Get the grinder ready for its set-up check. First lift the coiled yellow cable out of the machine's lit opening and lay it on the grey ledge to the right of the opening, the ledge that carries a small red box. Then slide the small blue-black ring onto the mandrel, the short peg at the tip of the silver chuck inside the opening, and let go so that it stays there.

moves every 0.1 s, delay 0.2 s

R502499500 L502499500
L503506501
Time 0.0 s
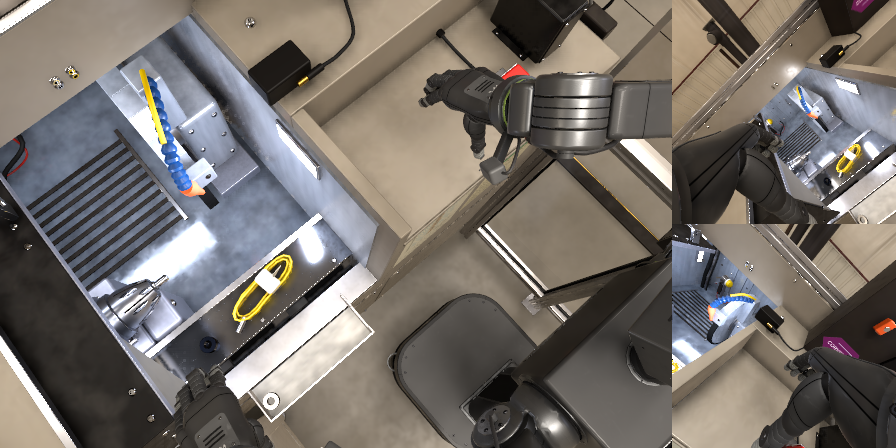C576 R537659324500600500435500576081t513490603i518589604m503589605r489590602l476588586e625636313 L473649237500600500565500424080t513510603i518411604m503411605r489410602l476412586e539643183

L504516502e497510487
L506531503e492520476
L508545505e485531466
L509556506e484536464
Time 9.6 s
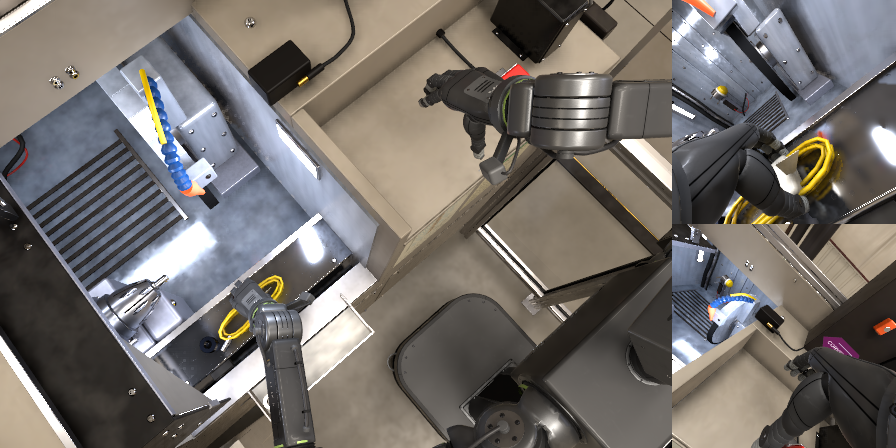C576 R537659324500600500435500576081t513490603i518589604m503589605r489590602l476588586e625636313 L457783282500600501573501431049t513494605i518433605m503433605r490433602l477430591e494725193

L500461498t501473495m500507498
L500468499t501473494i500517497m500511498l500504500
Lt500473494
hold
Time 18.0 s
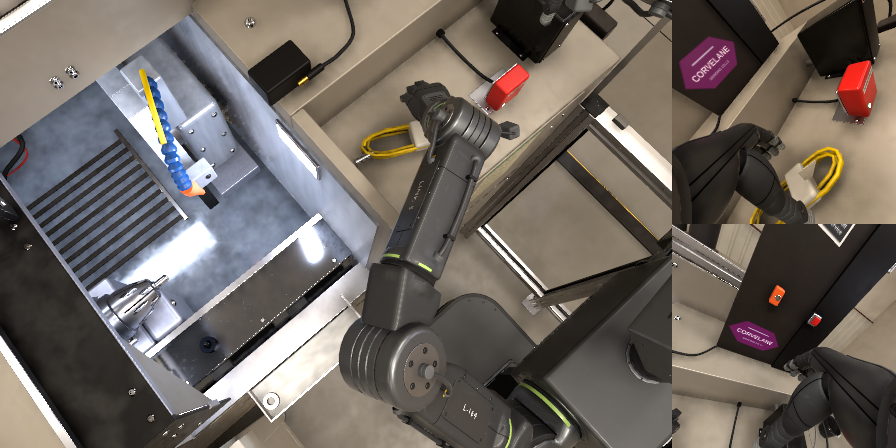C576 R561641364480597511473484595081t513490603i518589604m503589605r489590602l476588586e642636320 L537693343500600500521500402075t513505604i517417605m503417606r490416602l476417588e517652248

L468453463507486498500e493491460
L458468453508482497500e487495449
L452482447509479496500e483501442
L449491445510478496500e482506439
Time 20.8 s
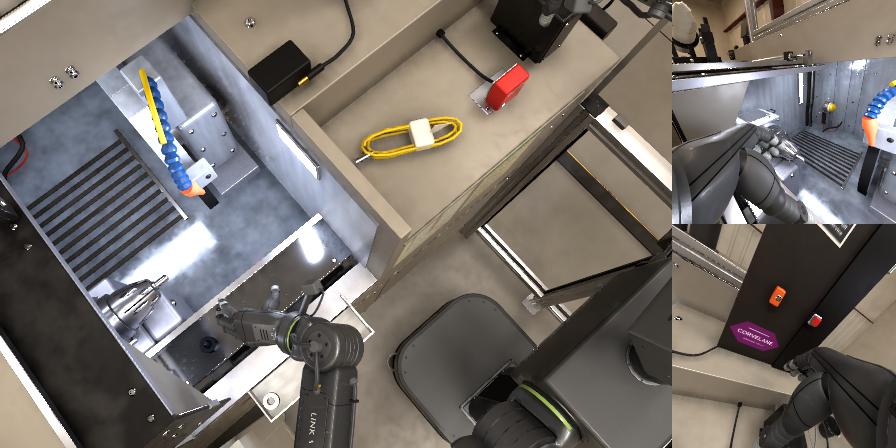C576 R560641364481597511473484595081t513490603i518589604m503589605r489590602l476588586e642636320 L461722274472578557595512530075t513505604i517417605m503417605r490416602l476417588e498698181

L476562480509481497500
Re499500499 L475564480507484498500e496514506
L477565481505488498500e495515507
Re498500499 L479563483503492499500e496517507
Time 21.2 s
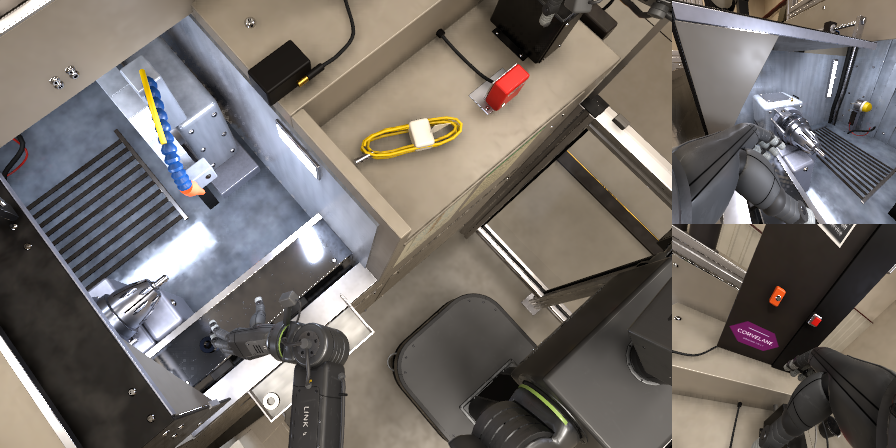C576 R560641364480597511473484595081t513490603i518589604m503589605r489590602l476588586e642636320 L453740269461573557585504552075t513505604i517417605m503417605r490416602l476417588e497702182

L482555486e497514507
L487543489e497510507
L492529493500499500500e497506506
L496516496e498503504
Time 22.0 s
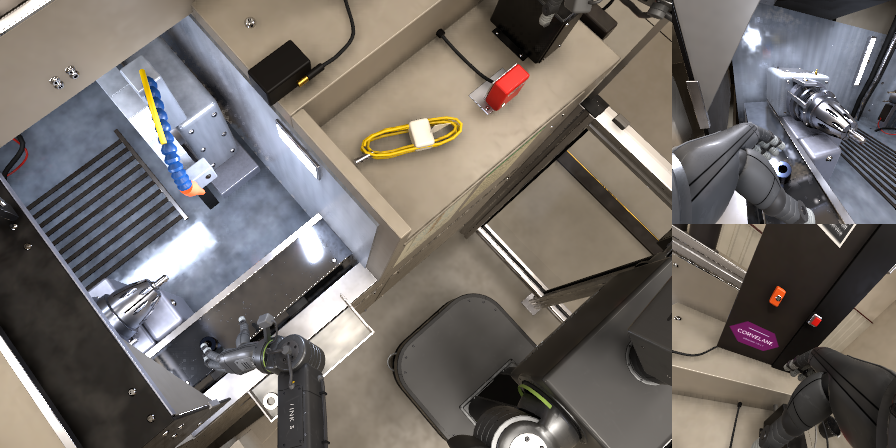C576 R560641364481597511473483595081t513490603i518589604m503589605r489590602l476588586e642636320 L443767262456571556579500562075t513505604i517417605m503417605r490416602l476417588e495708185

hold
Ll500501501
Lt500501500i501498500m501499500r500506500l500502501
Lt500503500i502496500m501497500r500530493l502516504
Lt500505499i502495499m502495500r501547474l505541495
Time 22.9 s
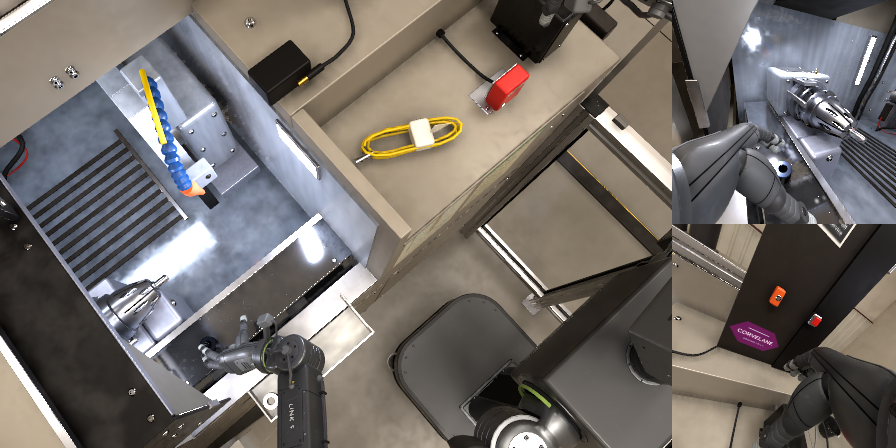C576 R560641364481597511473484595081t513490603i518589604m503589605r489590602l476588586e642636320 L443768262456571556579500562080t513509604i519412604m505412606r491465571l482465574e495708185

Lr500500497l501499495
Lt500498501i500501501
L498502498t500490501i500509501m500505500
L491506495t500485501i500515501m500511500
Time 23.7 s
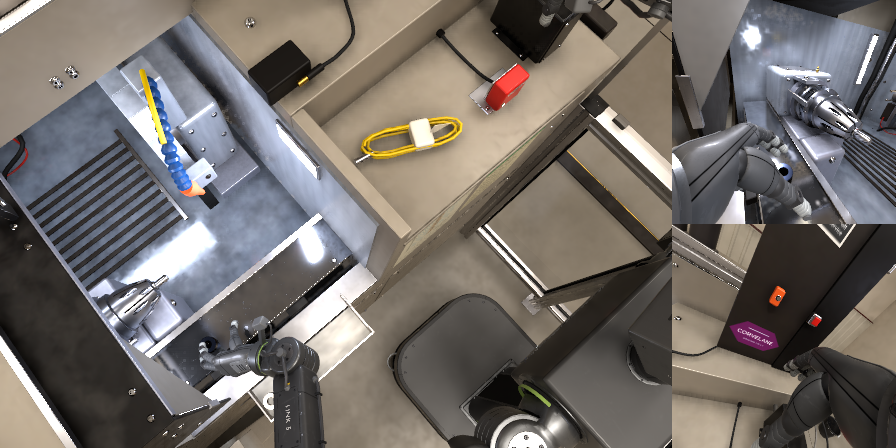C576 R560641364480597511473484595081t513490603i518589604m503589605r489590602l476588586e642636320 L440770260456571556579500562060t513496607i519425605m505422605r492467556l483467550e495708185

L482521491t500495500i500508500m500507500r500500499l500500499
L488522493t500499499i500501500m501502500r500499500l500501500e498510507
L494521496t500495500i500503500m500503500l500501500
L498520497t500501499i500497500m500498500l500500501
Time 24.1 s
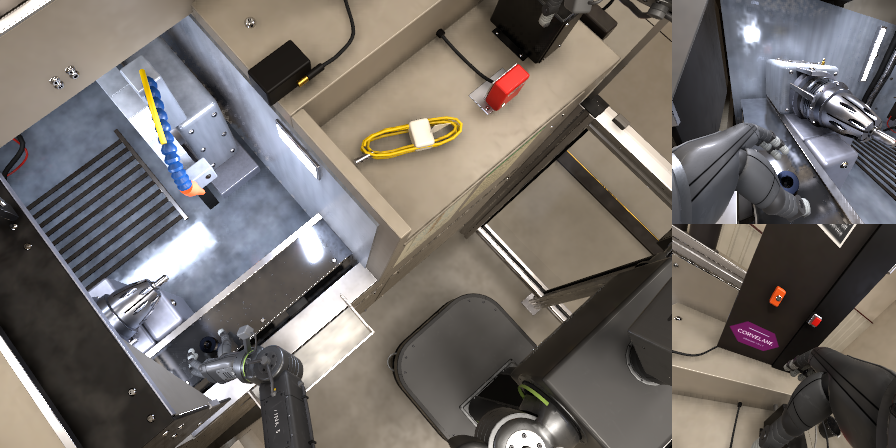C576 R560641364481597511473483595081t513490603i518589604m503589605r489590602l476588586e642636320 L432776257456571556579500562052t513494605i519430605m505428605r492467555l482467550e494709186

L500515499t500501500
hold
Lr500501500
hold
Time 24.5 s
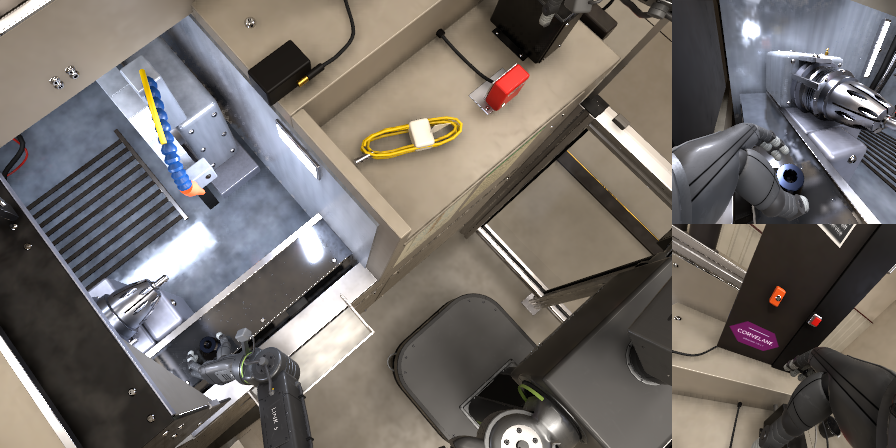C576 R560641364481597511473484595081t513490603i518589604m503589605r489590602l476588586e642636320 L431783256456571556579500562054t513494605i519427605m505428605r492466556l482467550e494713189

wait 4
L503498500
hold
hold
hold
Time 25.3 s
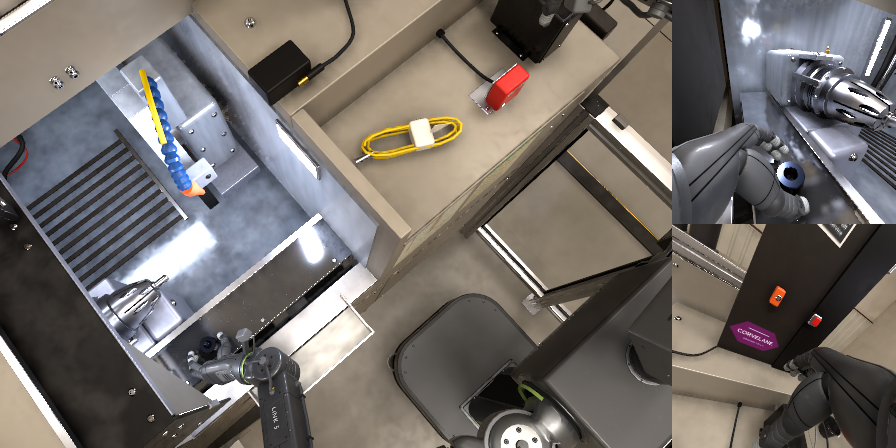C576 R560641364481597511473484595081t513490603i518589604m503589605r489590602l476588586e642636320 L431783256456571556579500562054t513495605i519427605m505427605r492467556l482467550e493713189

Li500501500
L501499500t500495500i500505500m500505500
hold
Li500505500m500505500
Lt500496500i500505500m500505500
Lt500496500i500505500m500505500
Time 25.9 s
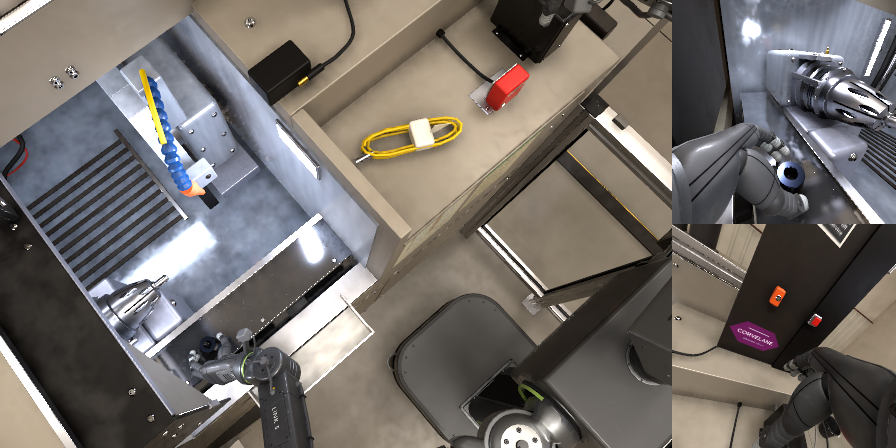C576 R560641364481597511473484595081t513490603i518589604m503589605r489590602l476588586e642636320 L431783256456571556579500562048t513491605i519431605m505431605r492467556l482467550e494713189

Lt500496500i500505500m500505500
Lt500496500i500505500m500505500
Lt500496500i500505500m500505500
Lt500501500i500505500m500504500
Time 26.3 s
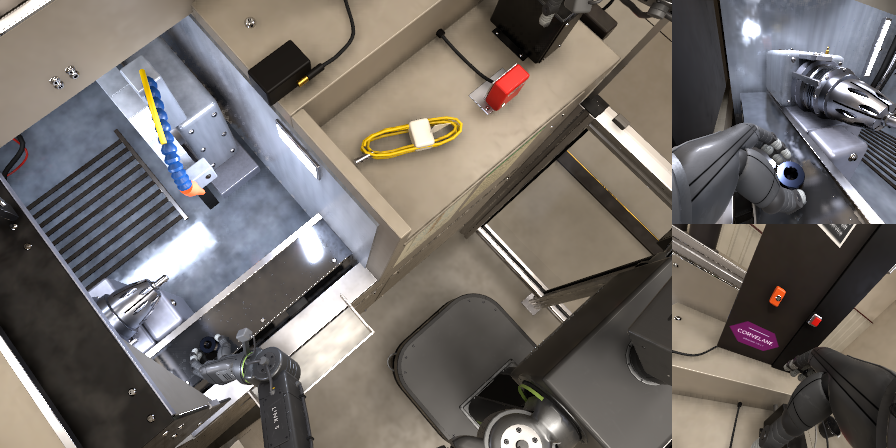C576 R560641364481597511473484595081t513490603i518589604m503589605r489590602l476588586e642636320 L431783256456571556579500562036t513487605i519437605m505437605r492467556l482467550e494713189

Lt500501500i500505500m500504500
Lt500499500i500501500m501500500
Lt501485497i500505498m500505498r500499499l500500499
Lt502474493i499510497m500509496r500500497l500500498
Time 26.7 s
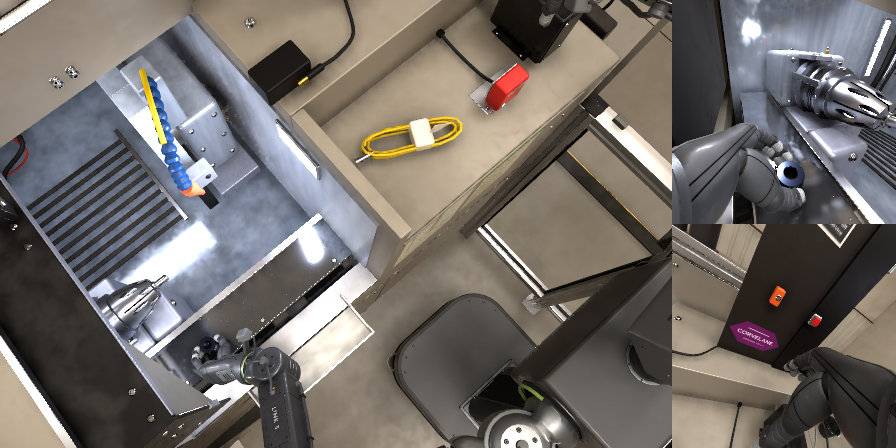C576 R560641364481597511473484595081t513490603i518589604m503589605r489590602l476588586e642636320 L431783256456571556579500562032t513486605i520442605m505442605r492467556l482467550e494713189

Lt503468489i498515495m499514494l501500498
L502495500t503470490l501500498
L502488500t503470490i498516495m499515494r500500498l501500498
L502481500r500500498
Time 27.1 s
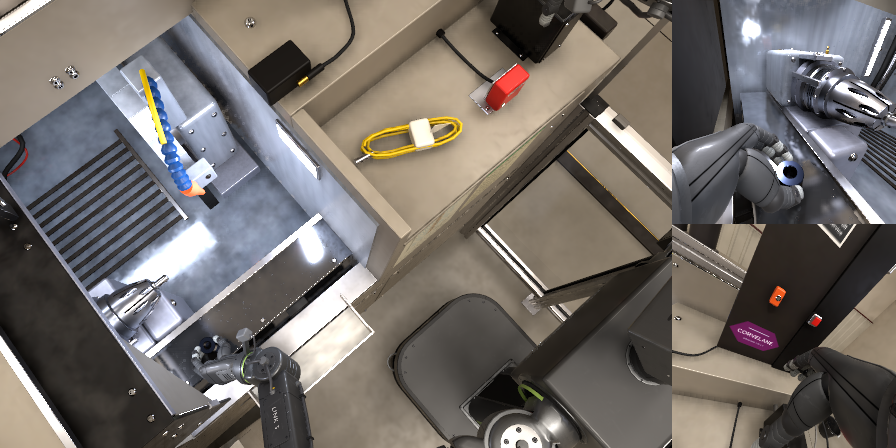C576 R560641364481597511473484595081t513490603i518589604m503589605r489590602l476588586e642636320 L431783256456571556579500562027t513482604i519443605m505442604r492467553l482467549e494713189

L502476500r500500498l500500498
R503499500500500501500 L502478500
Lr500500498l500500498
hold
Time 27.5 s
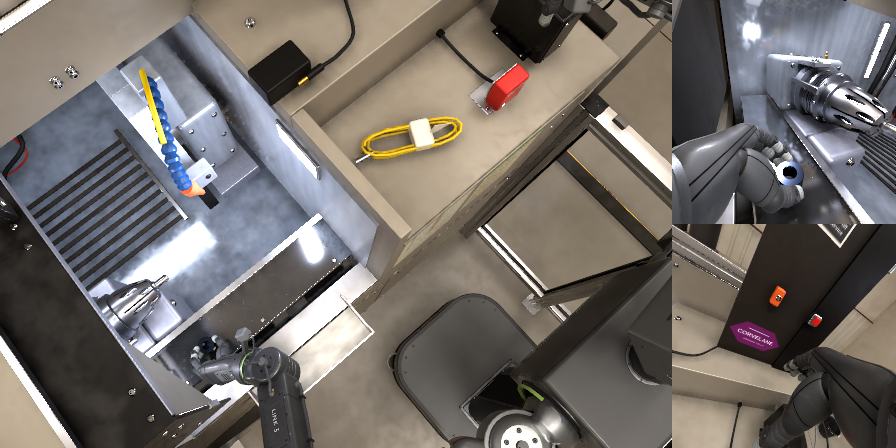C576 R560641364481597511473484595081t513490603i518589604m503589605r489590602l476588586e642636320 L431779256456571555579500562027t513483604i519443605m504443604r492467551l483467547e494712187

R502500500
Lt502469489r500499498l500499498
hold
hold
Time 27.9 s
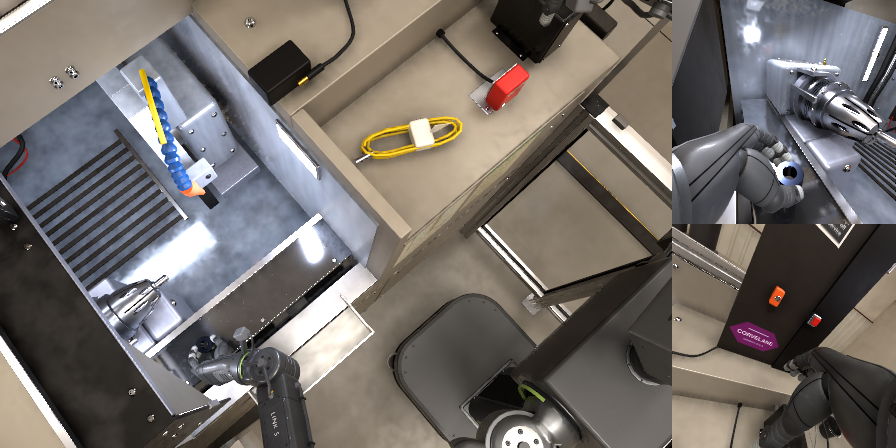C576 R560641364480597511473483595081t513490603i518589604m503589605r489590602l476588586e643636320 L431776256456571555579500562027t513483604i519443605m504443604r492467550l482467545e495711185

L501493503498501501500
L500485508494503502500r499499499l500499500
L499476514489505504500
L498471518484507505500
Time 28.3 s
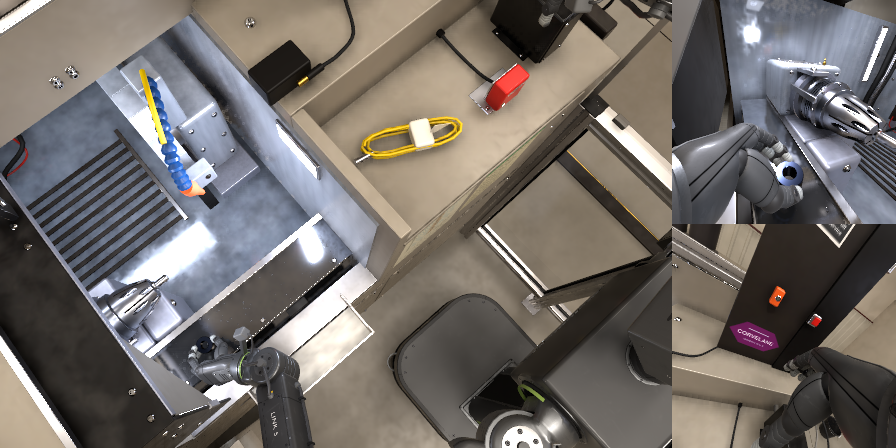C576 R560641364480597511473483595081t513490603i518589604m503589605r489590602l476588586e643636320 L431775257456571555579501562027t512483604i519443605m504443604r492466548l482466543e495711185

L497470520481508506500
L497472520480509507500
L498476520479509507500
L498479519478509508500
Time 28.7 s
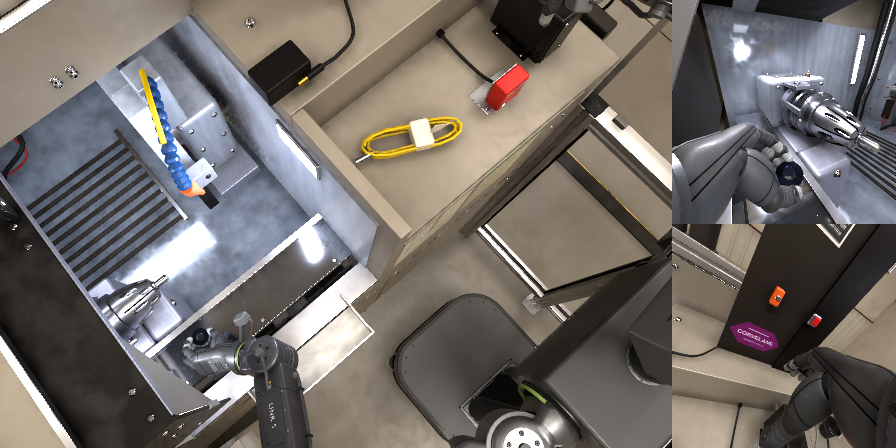C576 R560641364480597511473483595081t513490603i518589604m503589605r489590602l476588586e643636320 L430768261456576548582512556027t512483604i519443605m504443604r491465547l482465543e494710188

L498482518478509508500e491494522
L498485518478510508500e492494522
L498488519478510508500e492493523
L499490519478510508500
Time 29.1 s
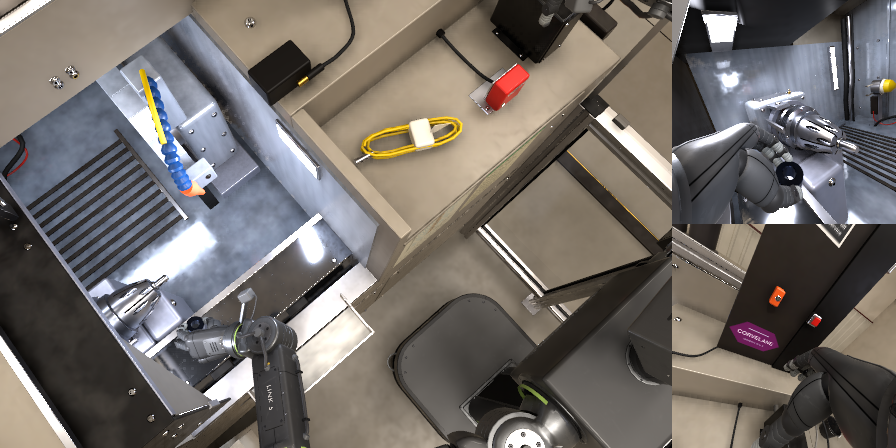C576 R560641364480597511473483595081t513490603i518589604m503589605r489590602l476588586e643636320 L429762267454582534585530543027t512483604i519443605m504443604r491465547l482465543e491709194

L499493519478510507500
L499494519478510507500
L498496519478510507500
L498497519478510508500
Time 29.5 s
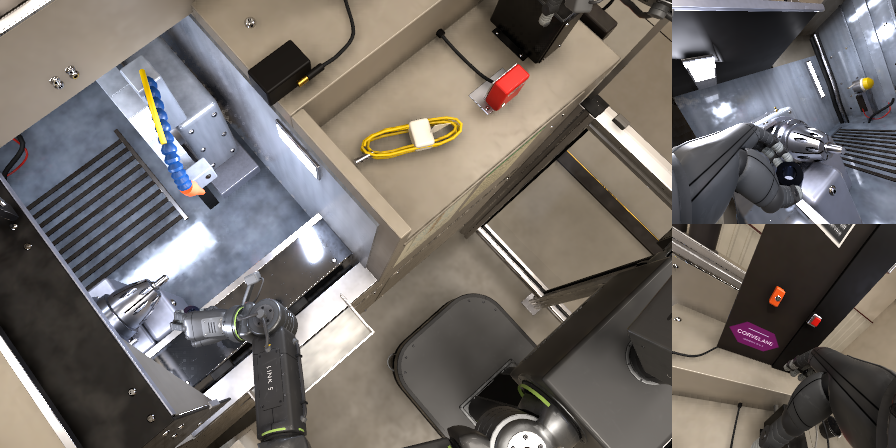C576 R560641364480597511473483595081t513490603i518589604m503589605r489590602l476588586e643636320 L428759272450584519586545524027t512483604i519443605m504443604r491465547l482465543e489707200

L499497519478510508500
L499498518478509508500
L499499519478510508500
L499500519478510508500e497497526
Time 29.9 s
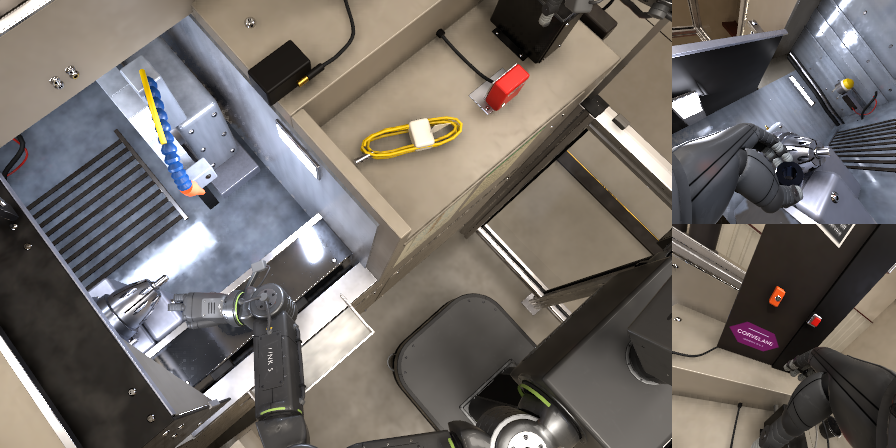C576 R560641364480597511473483595081t513490603i518589604m503589605r489590602l476588586e643636320 L427759277445583505583555503027t512483604i519443605m504443604r491465547l482465543e488706207

L499501519477510508500e499496528
L499501519478510508500
L499500519478509507500
L499500519478510507500
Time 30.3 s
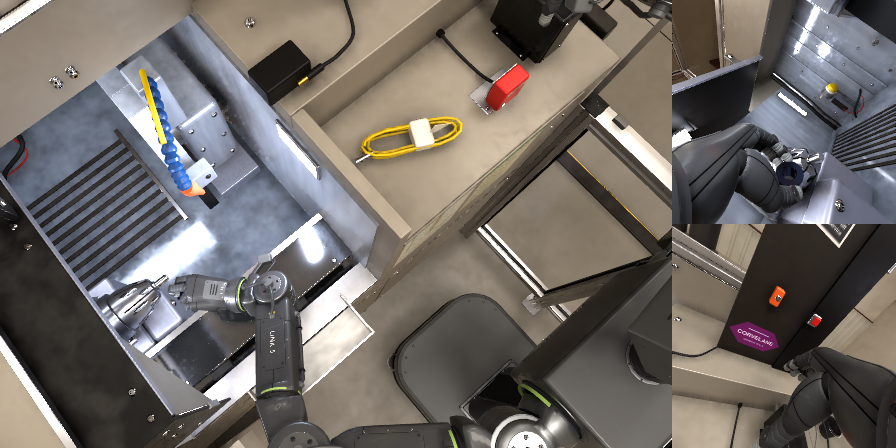C576 R560641364480597511473483595081t513490603i518589604m503589605r489590602l476588586e643636320 L426759283438578492577560481027t512483604i519443605m504443604r491465547l482465543e487705214

L499500519478510507500
L499501518478510508500e500504520
L499501517478509507500e502507518
L499501516479509507500e501508517
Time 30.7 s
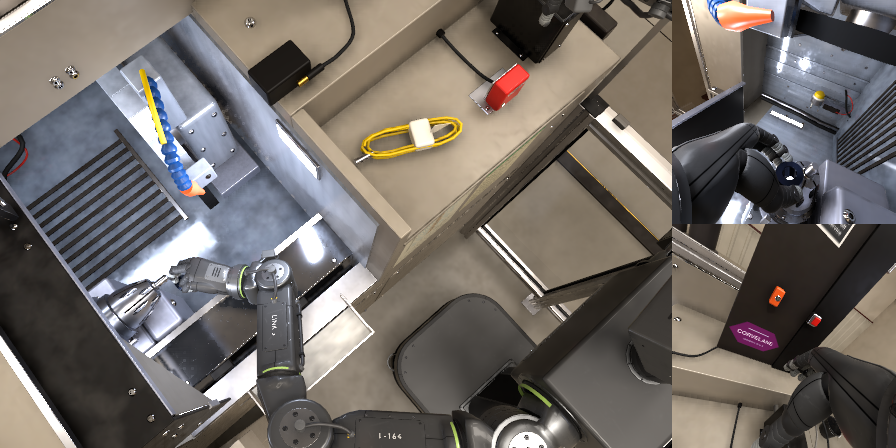C576 R560641364480597511473483595081t513490603i518589604m503589605r489590602l476588586e643636320 L424759288430569481570559459027t512483604i519443605m504443604r491465547l482465543e487705222

L499501514483508506500e501508514
L500500511486507505500m501514495r500499500e501508508
L501500507491504503500
L501499504
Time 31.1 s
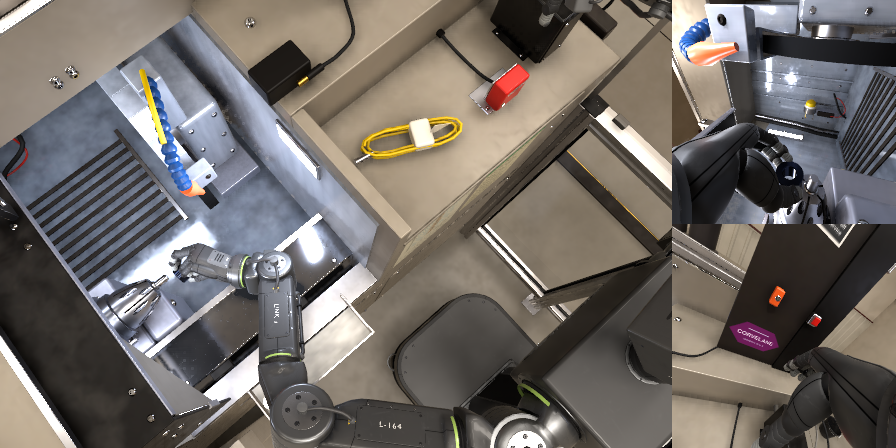C576 R560641364480597511473483595081t513490603i518589604m503589605r489590602l476588586e643636320 L423760293423559474561552440027t512483604i519443605m504443604r491465547l482465543e487707227

L502499502498501501500
hold
hold
L501500500
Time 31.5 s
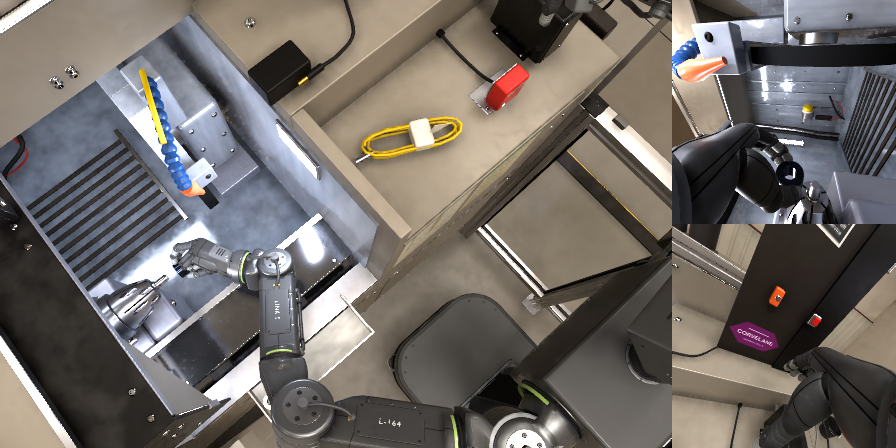C576 R560641364480597511473483595081t513490603i518589604m503589605r489590602l476588586e643636320 L423760295421554472557549434027t512483604i520443605m506443605r491464547l482465543e487708228

L497505500501501499500
L493510501
L489516502502501498500
L488519502502501498500t504469489l500500499
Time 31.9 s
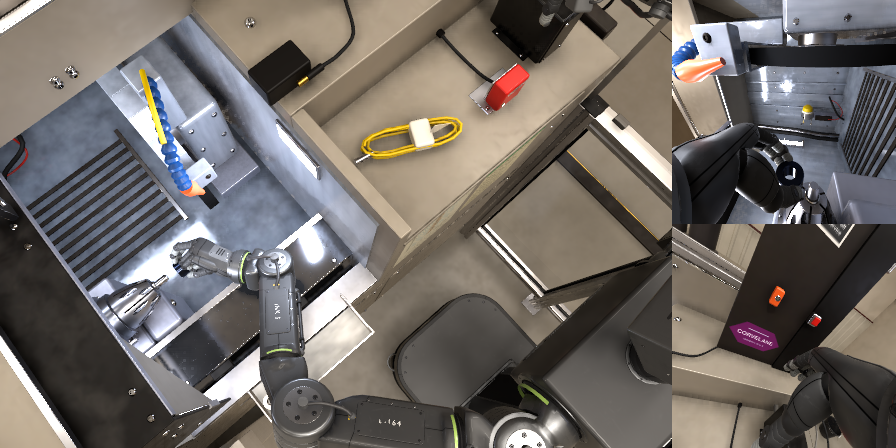C576 R560641364480597511473483595081t513490603i518589604m503589605r489590602l476588586e643636320 L423761296421555472557549434027t512483604i520443605m506443605r491464547l482465543e487708228

L488519500502501498500
L491515498
L494509497501501499500
hold
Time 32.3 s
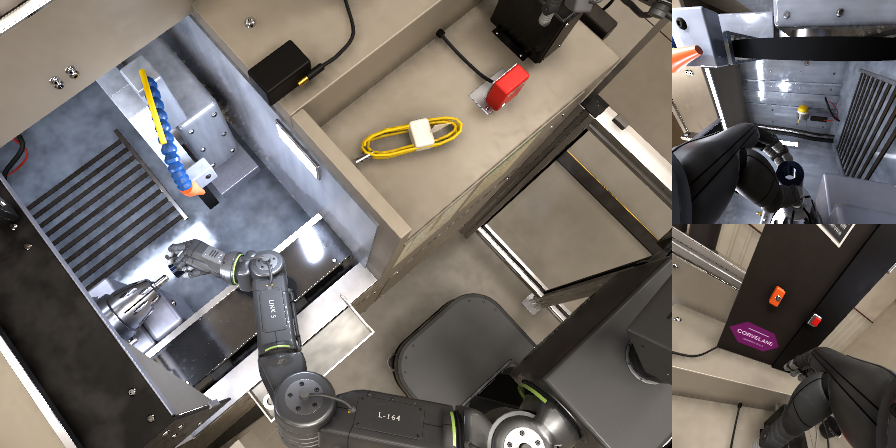C576 R560641364480597511473483595081t513490603i518589604m503589605r489590602l476588586e643636320 L418767296422557474557549434027t512483604i520443605m506443605r491464547l482465542e488713230

hold
hold
hold
hold
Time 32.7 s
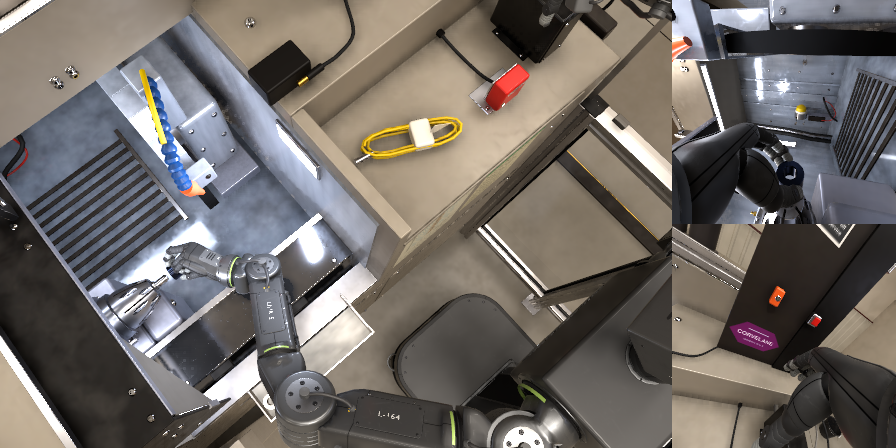C576 R560641364480597511473483595081t513490603i518589604m503589605r489590602l476588586e643636320 L417769296422558475557549434027t513483604i520443605m506443605r491464547l482465542e488713230

L500499498
L498498497
L497498495500499500500
L496498495
L496498495
L496499495
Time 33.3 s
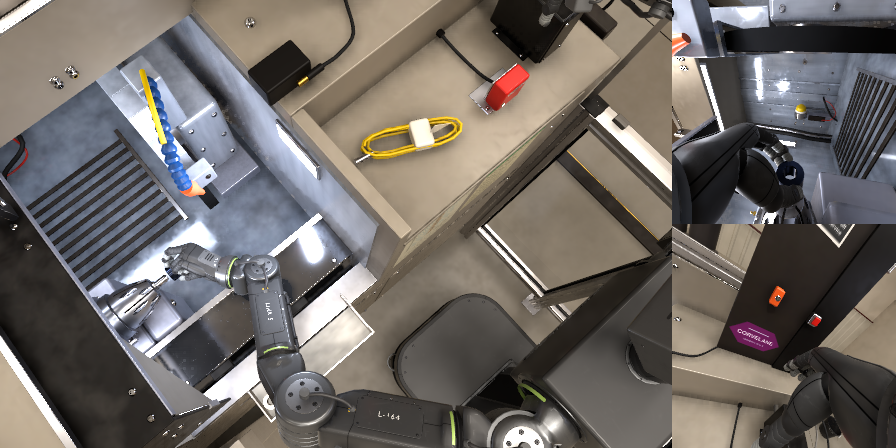C576 R560641364480597511473483595081t513490603i518589604m503589605r489590602l476588586e643636320 L416769295422558475557549434027t513483604i520443605m506443605r491464547l482465542e488714230

L496498494t505469489
L495498494
L495498494
L495499494
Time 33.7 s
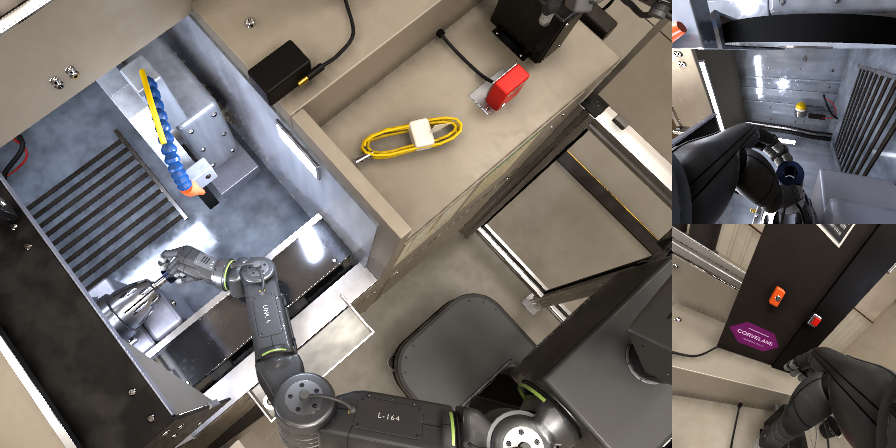C576 R560641364480597511473483595081t513490603i518589604m503589605r489590602l476588586e643636320 L414769293422558474558549434027t513483604i520443605m506443605r491464547l482465542e488714229

L496499494
L496499495
L495499494
L495499494t502469489
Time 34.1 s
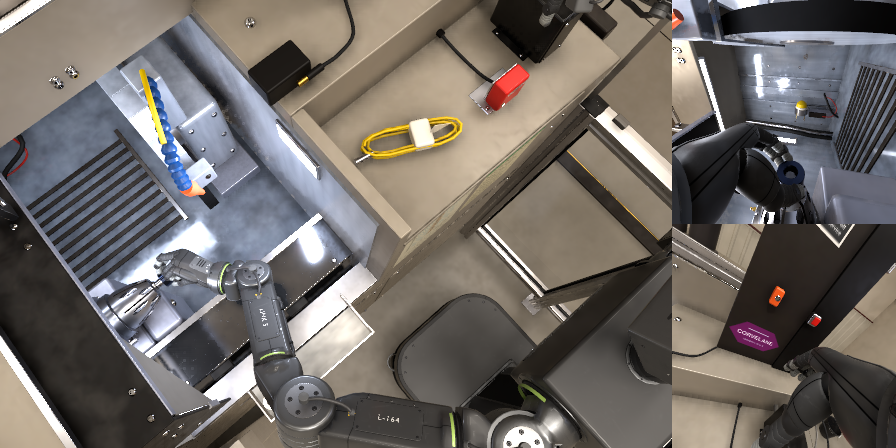C576 R560641364480597511473483595081t513490603i518589604m503589605r489590602l476588586e643636320 L413768292422558474558549434027t515483604i520443605m506443605r491464547l482465542e488714229

L494499493
L494499493
L494499494e500499502
L495499495e500499503
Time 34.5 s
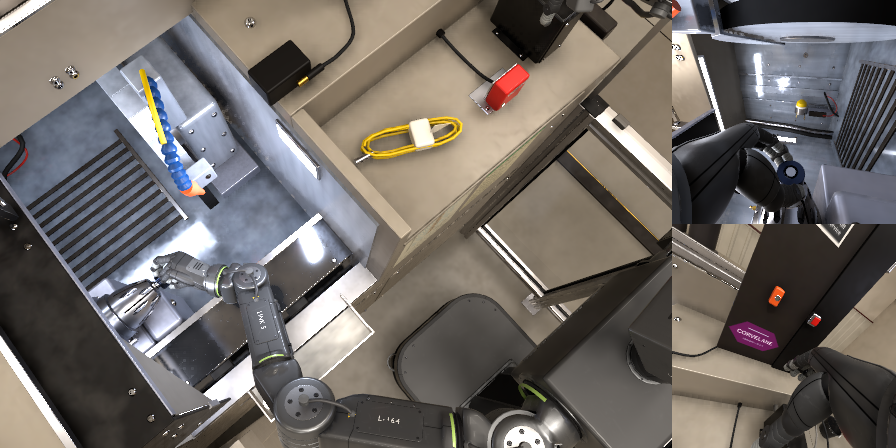C576 R561641364480597511473483595081t513490603i518589604m503589605r489590602l476588586e643636320 L411768290422558474558549434027t515483604i520443605m506443605r491464547l482465542e488714228

hold
L501499500
Lt500469489m498513495
hold
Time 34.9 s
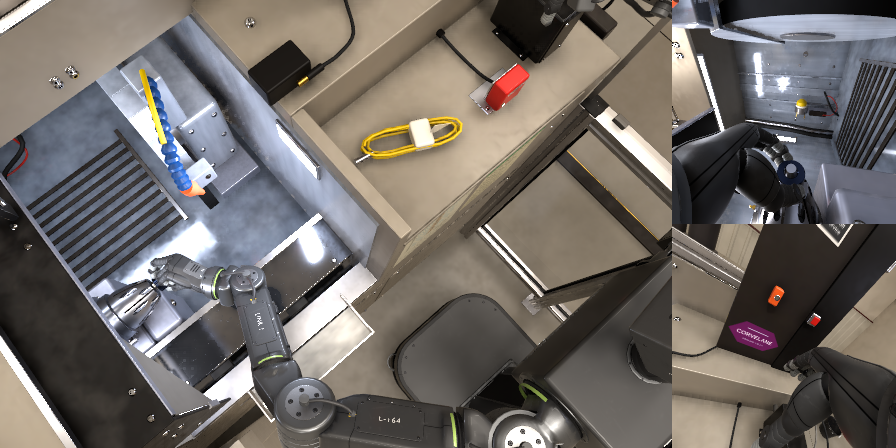C576 R561641364480597511473483595081t513490603i518589604m503589605r489590602l476588586e643636320 L410768290422558475557549434027t515483604i520444605m506444605r491464547l482465542e488714228

L501499499
hold
hold
Lt500482496i499508498m500507498
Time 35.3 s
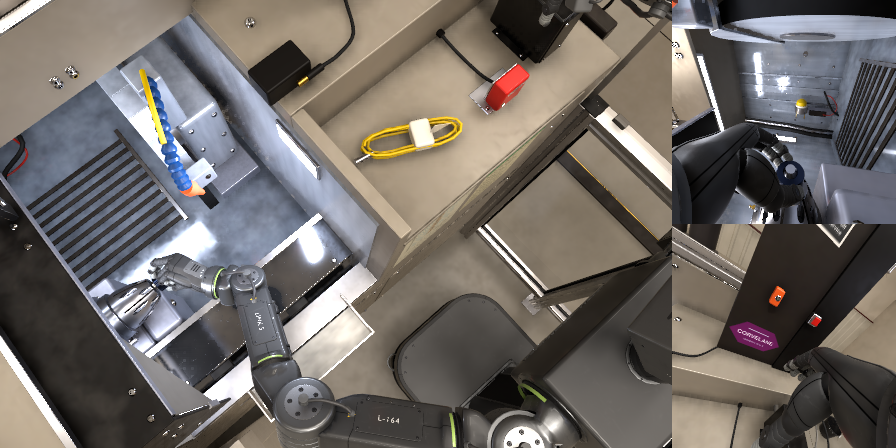C576 R560641364480597511473483595081t513490603i518589604m503589605r489590602l476588586e643636320 L410769290422558475558549434027t514483604i520444605m505444605r491464547l482465542e488714228

Lt500498500i500501500m500501500
Lt500501500i500499500m500499500
Lt500501500i500498500m500498500
Lt500501500i500498500m500498500
Lt500502500i500498500m500498500
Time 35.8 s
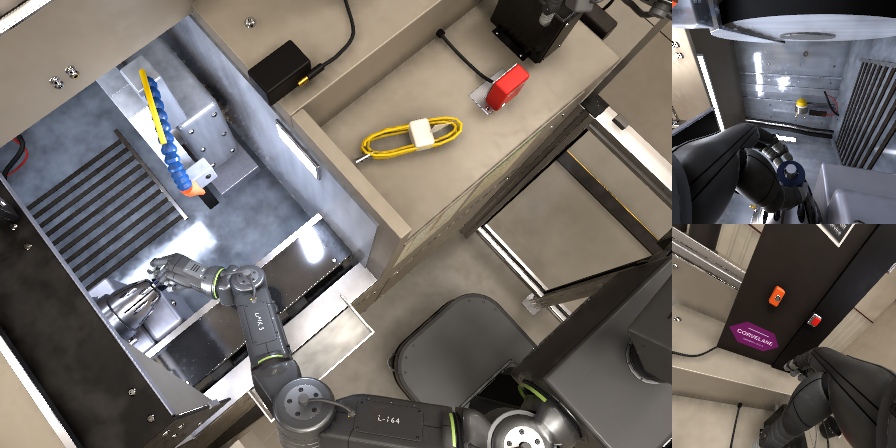C576 R560641364480597511473483595081t513490603i518589604m503589605r489590602l476588586e643636320 L410768290422558474558549434030t514486605i520442605m505442605r491464547l482465542e487713228

Lt499506499i500493500m500493500r500501502l500500502
Lt499509499i500487500m500487500r500501503l500501502
L502499500l501502505
Lt499504500i500493500r500501505l500501503
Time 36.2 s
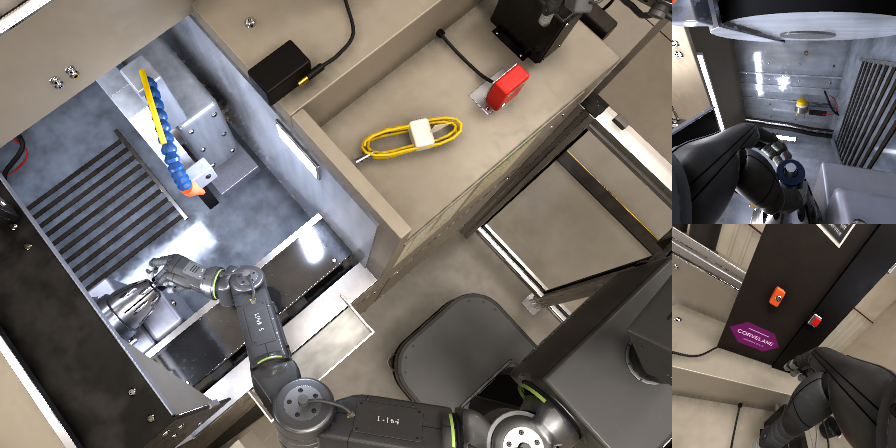C576 R560641364480597511473483595081t513490603i518589604m503589605r489590602l476588586e643636320 L410769289422558474558549434039t513489604i520437605m505437605r491465548l481465543e487713228

Ll500500502
Lr500501504l500500501
L504499502r500500502l501500501
L510499507r500500502l501500501
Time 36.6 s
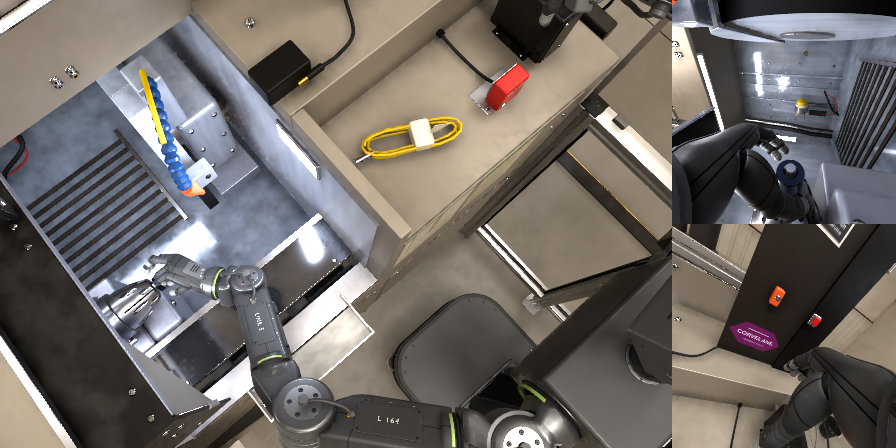C576 R560641364480597511473483595081t513490603i518589604m503589605r489590602l476588586e643636320 L410769290422558474558549434054t512495604i520428605m505428605r492466553l481467547e487714228

L517498513r500500501l500500501
L522498517l500500501
L528494516l500500501
L535487513l500500501
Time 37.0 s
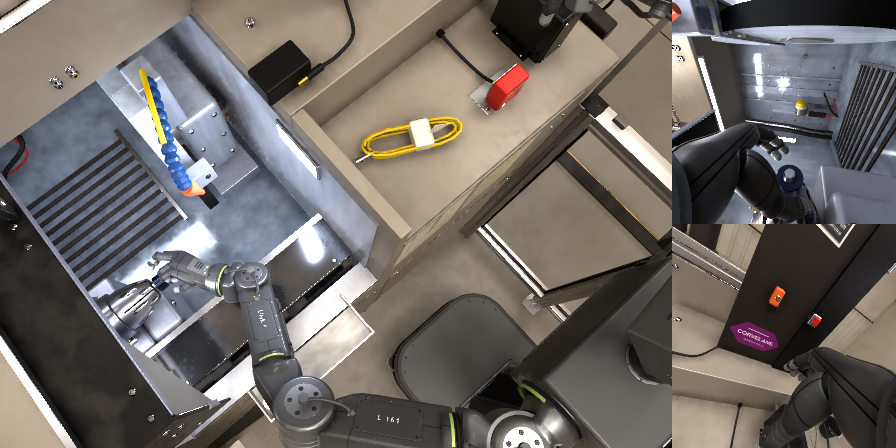C576 R560641364480597511473483595081t513490603i518589604m503589605r489590602l476588586e643636320 L413769292422558474558549435054t512495604i520428605m505428605r492466555l482467548e488714229

L542478507
L548469500501500499500
L550463493504500497500l501500501
L550459487507499493500e498479466
